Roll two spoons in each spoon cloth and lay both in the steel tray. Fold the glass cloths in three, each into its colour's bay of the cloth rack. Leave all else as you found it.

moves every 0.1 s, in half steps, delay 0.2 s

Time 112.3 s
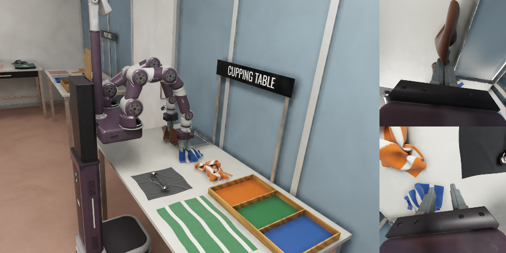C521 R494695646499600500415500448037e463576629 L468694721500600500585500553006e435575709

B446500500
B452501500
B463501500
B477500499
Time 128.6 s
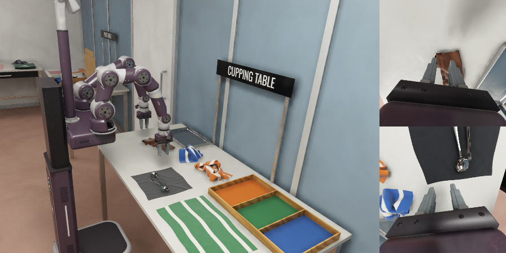C521 R469695630500600501415500448037e438577614 L424698737500600500585500552030e399579716

L498498499
R497498500
R498500513500498500500
R498504530500496500503
R498508552500496500500
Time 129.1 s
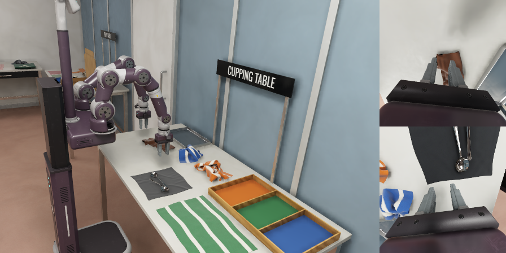C521 R469695630500600501415500448037e438577615 L424698737500600500585500552030e399579716

R497510567500494500497
R500510570501492498500
R498512569501492498494
R496512568502494501500
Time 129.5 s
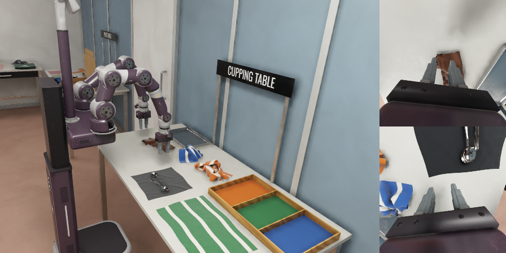C521 R468697643500600500417500444036e438581623 L424698737499600500585500552030e399579716

R496510568502494501500
R498510569503492500500
R498510569503492500500
R498512572501492498500
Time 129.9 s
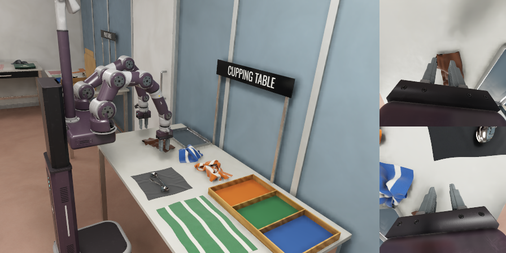C521 R468700658500600499420499439034e438587632 L424698737500600500585500552030e399579716

R499512575500492500497
R498512572502494501507
R500512570503494500500
R500514570503492500500
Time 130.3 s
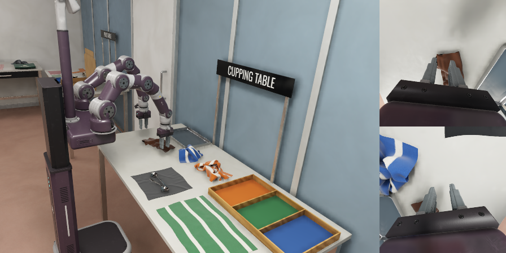C521 R468703675499600499424499435031e437594642 L424698737500600500585500552030e399579716

R499516568503490500496
R500526563
R501538554501498498495
R501542540
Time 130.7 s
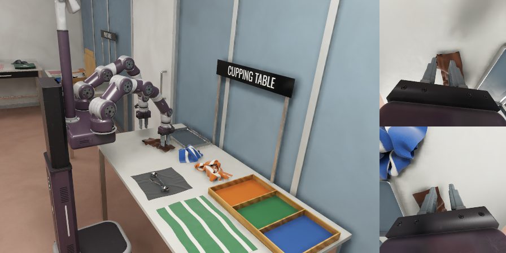C521 R468707690500600499428499430027e437605650 L424698737500600500585500552030e399579716

R502540526
R503530517
R502520511
R499510504
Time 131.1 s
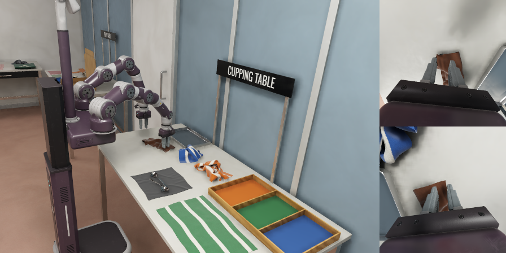C521 R468716699500600499429499430024e437617653 L424698738500600500585500552030e399579716

R500502500502500501503
hold
R500498497501500498495
R500498497501500498500
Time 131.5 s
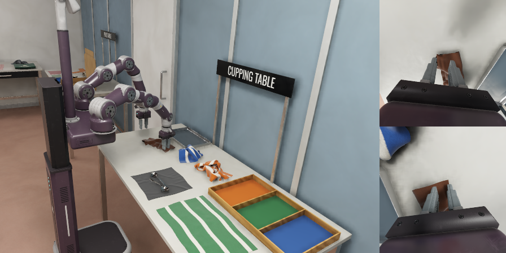C521 R468718700499600500429499430027e437620654 L424698738500600500585500552030e399579716

hold
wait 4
R501498496
hold
hold
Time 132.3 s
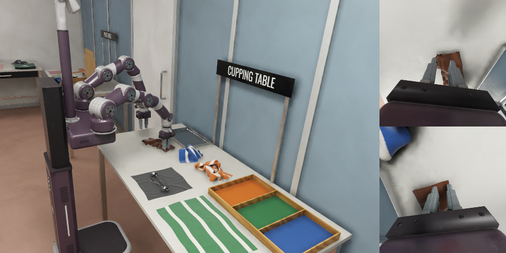C521 R468718700500600500429500430022e437619654 L424698738500600500585500552030e399579716

hold
R497506498
R495514497
R498516496
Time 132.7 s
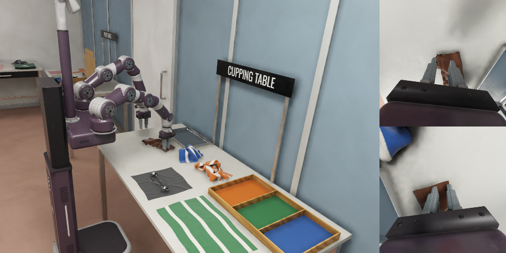C521 R468719700500600500429500430022e437620654 L424698737500600500585500552030e399579716

R500514497
R498512499
R498506499
R498504496
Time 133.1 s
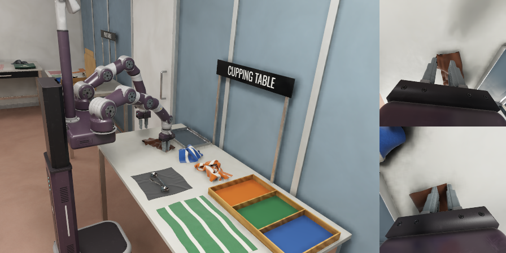C521 R468723700500600500429500430022e437623654 L424698738500600500585500552030e399579716

R498502496
R498502496500500500494
hold
hold
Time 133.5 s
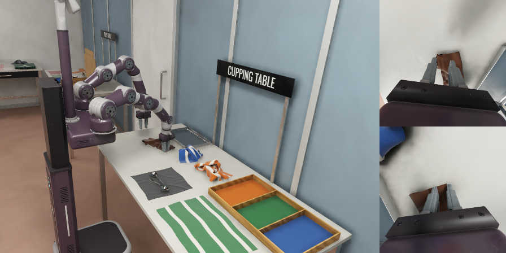C521 R468723700500600500429500430020e437624654 L424698737500600500585500552030e399579716

hold
R498502496500500500496
hold
hold
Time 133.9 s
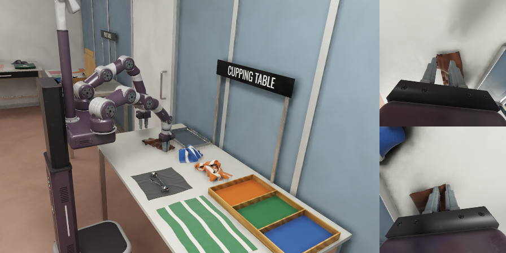C521 R468723700500600500429500430013e437623654 L424698737500600500585500552030e399579716

R498502496499500502496
hold
hold
hold
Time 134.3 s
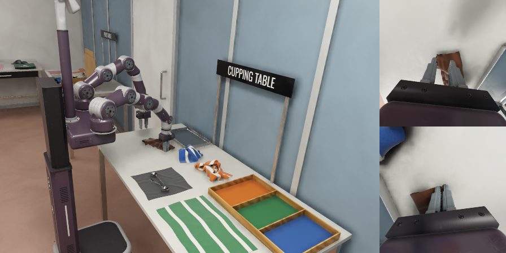C521 R468723700500600500429500430008e437624654 L424698737500600500585500552030e399579716

R498502496500500500497
hold
R498502496500500500505
hold
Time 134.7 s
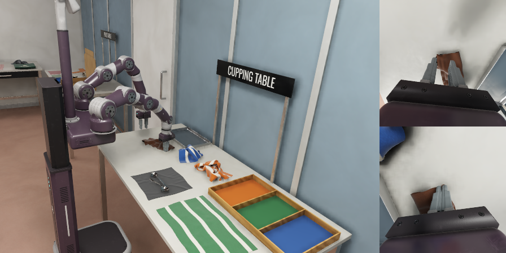C521 R468723700500600500429500430002e437624654 L424698737500600500585500552030e399579716

R498502496500500500495
hold
hold
hold
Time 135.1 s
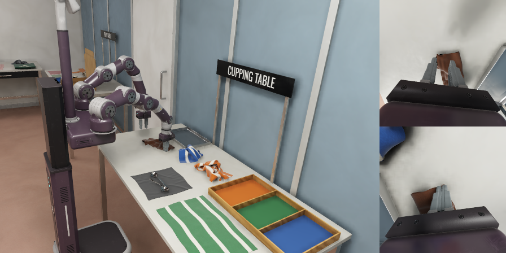C521 R468723700500600500429500430002e437624654 L424698737500600500585500552030e399579716

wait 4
R494492491
R490482483
R484470474
R478466465
R474474457499502502500
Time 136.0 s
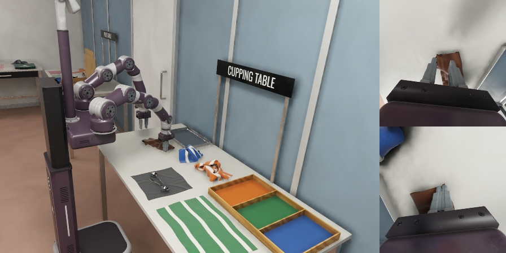C521 R467721698500600500429500430002e436617653 L424698738499600500585500552030e399579716

R470486452499504502500
R468494451499506502500
R468498451499506502500
R468498451500506500500
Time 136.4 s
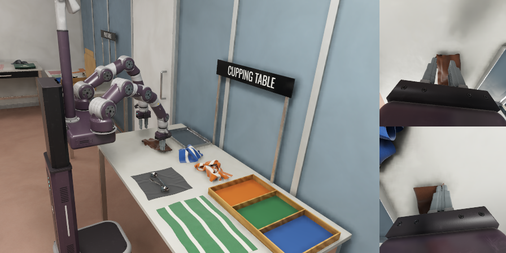C521 R461716688500600500427500431002e434606649 L424698737499600500585500552030e399579716

R468498451500504500500
R468498451499504502500e489482480
R467500453499506502500e485488480
R469500454500506500500e490486483 Le502504501
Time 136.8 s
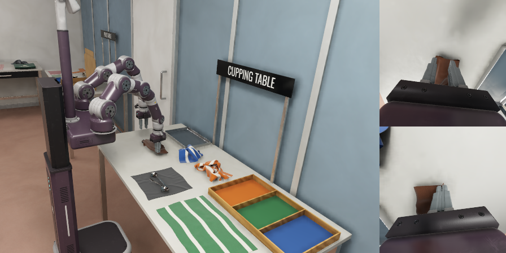C521 R453716677500600501424500435002e431600645 L424698737499600500585500552030e399579716

R472500453498504499500
R470500452497504500500
R469498454499506502500
R474498457
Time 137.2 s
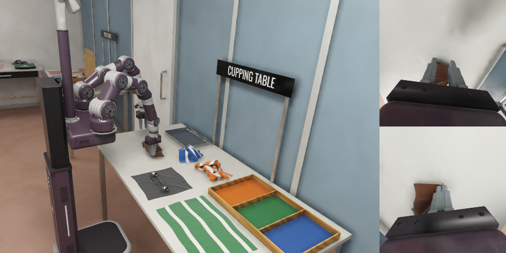C521 R448716668500600500422500437002e429596641 L424698737499600500585500552030e399579716

R478500465500504500500
R482500473
R488500482
R494500488
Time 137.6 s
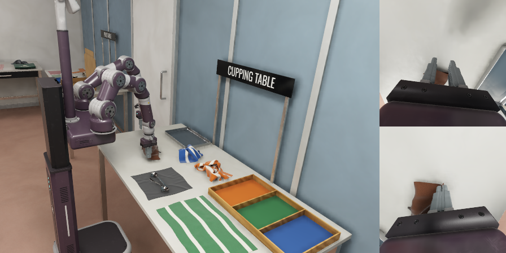C521 R442716659500600500420500440002e427594638 L424698737499600500585500552030e399579716

hold
hold
hold
R502490504
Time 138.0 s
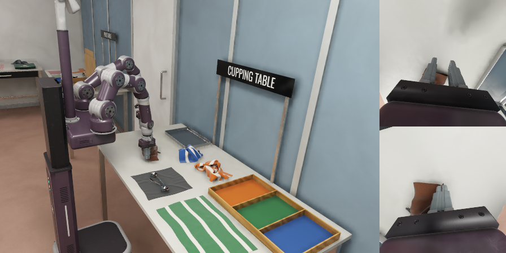C521 R441717658500600500420500440002e427594638 L424698737499600500585500552030e399579716

R504480508
R508472513
R507464517
R509462519
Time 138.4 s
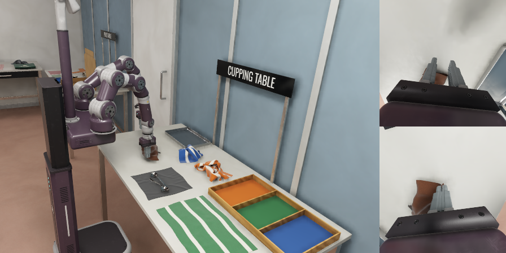C521 R443713660500600500420500440002e427591638 L424698737500600500585500552030e399579716

R511462520
R511464520
R513462519
R515462518
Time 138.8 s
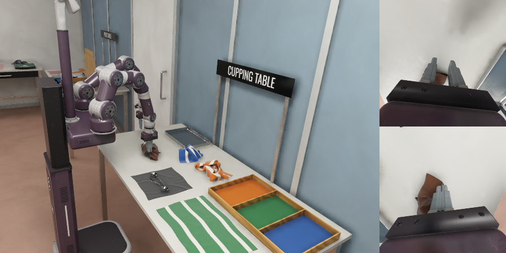C521 R445705664500600500420500440002e426586637 L424698737500600500585500552030e399579716

R515462518
R515464518
R517464517
R519466515
